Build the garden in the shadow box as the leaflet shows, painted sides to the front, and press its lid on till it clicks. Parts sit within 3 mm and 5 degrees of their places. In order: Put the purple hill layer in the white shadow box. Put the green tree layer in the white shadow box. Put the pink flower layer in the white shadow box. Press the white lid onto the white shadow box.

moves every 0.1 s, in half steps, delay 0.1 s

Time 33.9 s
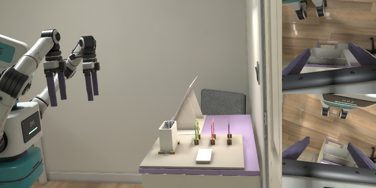C511 R411567601500600500507500600128e391536538 L438577665500600500506500600128e398544718

hold
E510504
E535515
E568530
E597543
E612549
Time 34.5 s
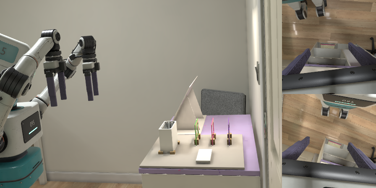C511 R411567601500600500507500600128e391535538 L438577665500600500506500600128e398544718

E608546
E584536
E550522
hold
hold
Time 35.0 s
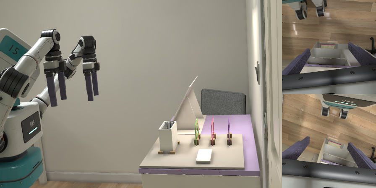C511 R411567601500600500507500600128e391535538 L438577665500600500506500600128e398544718

hold
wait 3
R500498500 L500498500
R500492500e500492500 L500492500e500492500
R500482500e500482500 L500482500e500482500
R500472500e500470500 L500472500e500472500
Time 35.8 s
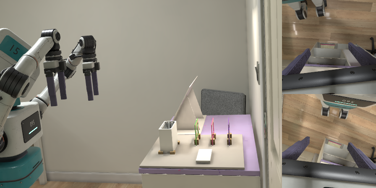C511 R411567601500600500507500600128e391535538 L438576665500600500506500600128e398544718

R500462500e500464500 L500462500e500464500
R500454500e500458503 L500454500e500458497
R500450500e499456504 L500448500e500456494
R500454500e499458504 L500454500e500458497
R500460500e500460500 L500460500e500460500
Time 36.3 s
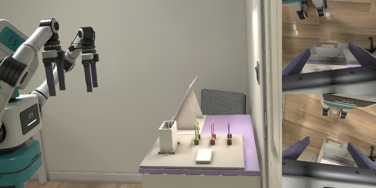C511 R411556601500600500507500600128e391525538 L438565665500600500506500600128e398534717

R500460500e500460500 L500462500e500460500
R500462500e501460499 L500462500e499460501
R500460500e500460500 L500460500e499460501
R500458500e500460500 L500458500e500460500
R500462500e500460500 L500460500e501460501
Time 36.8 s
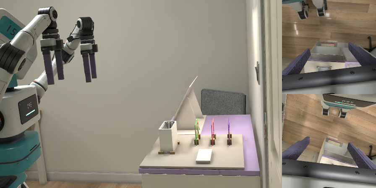C511 R411544601500600500507500600128e391514539 L438554664500600500506500600128e398522717

R500462500e500460500 L500462500e500460500
R500460500e500460500 L500460500e500460500
R500458500e500460500 L500458500e500460500
R500460500e500460500 L500460500e500460500
R500462500e500460500 L500464500e499460501
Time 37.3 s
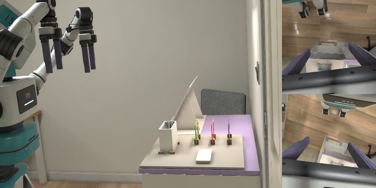C511 R411533601500600500507500600128e391502539 L438543664500600500506500600128e398511717

R500462500e501460499 L500462500e499460501
R500458500e500460500 L500458500e500460500
R500460500e500460500 L500458500e500460500
R500464500e501460499 L500464500e500462503
R500472500e503462494 L500472500e500464506
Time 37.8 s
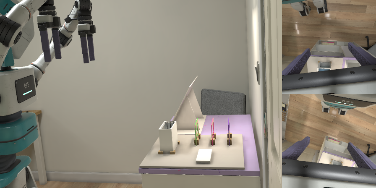C511 R411522601500600500507500600128e391491539 L438532664500600500506500600128e398500717

R500482500e501474496 L500482500e500474506
R500492500
hold
hold
hold
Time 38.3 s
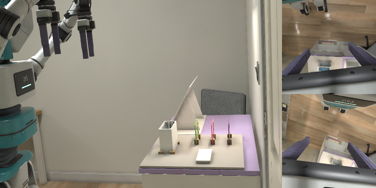C511 R411518601500600500507500600128e391486538 L438528665500600500506500600128e398495718

hold
B503500497
B511500488
R503500500 B522500475
B534499462
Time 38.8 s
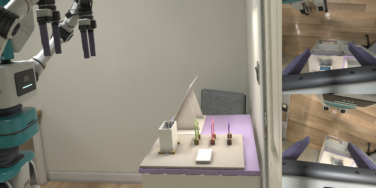C511 R413517600501600499509501600128e392486537 L441527662500600500509500600128e401495717

B544498451
L505500497 B552497442
R501500496 B559496434
B563496429
B564496427
